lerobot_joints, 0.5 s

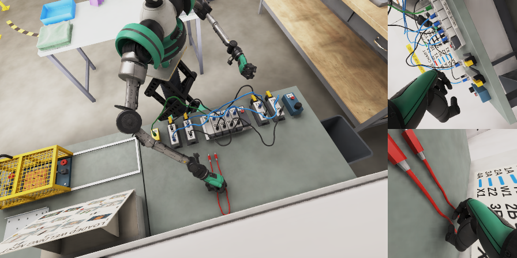R joints 23 71 -55 74 22 -11 16, 475 -571 5, 23 -53 -82, 91 40 0, 5, tips 18 32 106, 18 61 107, 6 43 74, -10 40 66, -22 39 60. L joints 9 50 -42 108 -41 -1 2, 498 125 129, 97 -4 -24, 4 100 0, 10, tips 18 -29 107, 17 -65 108, 6 -44 74, -10 -40 66, -21 -39 59. Torso joints 368. Base. Camera 501 -715 992, -24 40 -89, 93 35 -9
{"right_j1.pos": 22.9, "right_j2.pos": 71.1, "right_j3.pos": -55.4, "right_j4.pos": 73.5, "right_j5.pos": 22.0, "right_j6.pos": -11.3, "right_j7.pos": 16.3, "right_grip.pos": 5, "right_thumb_x.pos": 17.6, "right_thumb_y.pos": 32.3, "right_thumb_z.pos": 106.4, "right_index_x.pos": 18.2, "right_index_y.pos": 60.7, "right_index_z.pos": 107.4, "right_middle_x.pos": 6.5, "right_middle_y.pos": 43.2, "right_middle_z.pos": 74.4, "right_ring_x.pos": -10.1, "right_ring_y.pos": 39.8, "right_ring_z.pos": 65.8, "right_little_x.pos": -21.5, "right_little_y.pos": 38.9, "right_little_z.pos": 60.0, "left_j1.pos": 9.4, "left_j2.pos": 50.3, "left_j3.pos": -42.4, "left_j4.pos": 108.4, "left_j5.pos": -41.4, "left_j6.pos": -1.4, "left_j7.pos": 2.3, "left_grip.pos": 10, "left_thumb_x.pos": 17.7, "left_thumb_y.pos": -29.3, "left_thumb_z.pos": 106.6, "left_index_x.pos": 17.5, "left_index_y.pos": -65.0, "left_index_z.pos": 107.8, "left_middle_x.pos": 6.5, "left_middle_y.pos": -43.7, "left_middle_z.pos": 74.0, "left_ring_x.pos": -10.1, "left_ring_y.pos": -40.3, "left_ring_z.pos": 65.6, "left_little_x.pos": -21.2, "left_little_y.pos": -39.1, "left_little_z.pos": 59.5, "t1.pos": 368.3, "forward.pos": 0.0, "left.pos": 0.0, "turn_left.pos": 0.0}

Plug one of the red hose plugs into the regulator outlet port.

{"right_j1.pos": 22.7, "right_j2.pos": 69.5, "right_j3.pos": -55.2, "right_j4.pos": 71.4, "right_j5.pos": 21.3, "right_j6.pos": -10.4, "right_j7.pos": 16.1, "right_grip.pos": 5, "right_thumb_x.pos": 17.6, "right_thumb_y.pos": 32.3, "right_thumb_z.pos": 106.9, "right_index_x.pos": 18.1, "right_index_y.pos": 61.1, "right_index_z.pos": 107.5, "right_middle_x.pos": 6.5, "right_middle_y.pos": 43.2, "right_middle_z.pos": 74.6, "right_ring_x.pos": -10.1, "right_ring_y.pos": 39.8, "right_ring_z.pos": 65.7, "right_little_x.pos": -21.3, "right_little_y.pos": 39.7, "right_little_z.pos": 59.6, "left_j1.pos": 9.6, "left_j2.pos": 50.3, "left_j3.pos": -42.6, "left_j4.pos": 108.3, "left_j5.pos": -41.4, "left_j6.pos": -1.5, "left_j7.pos": 2.4, "left_grip.pos": 10, "left_thumb_x.pos": 17.9, "left_thumb_y.pos": -29.4, "left_thumb_z.pos": 106.6, "left_index_x.pos": 17.6, "left_index_y.pos": -64.6, "left_index_z.pos": 107.8, "left_middle_x.pos": 6.5, "left_middle_y.pos": -43.7, "left_middle_z.pos": 73.5, "left_ring_x.pos": -10.1, "left_ring_y.pos": -40.2, "left_ring_z.pos": 65.5, "left_little_x.pos": -21.0, "left_little_y.pos": -39.1, "left_little_z.pos": 59.4, "t1.pos": 368.2, "forward.pos": 0.0, "left.pos": -0.3, "turn_left.pos": 0.0}
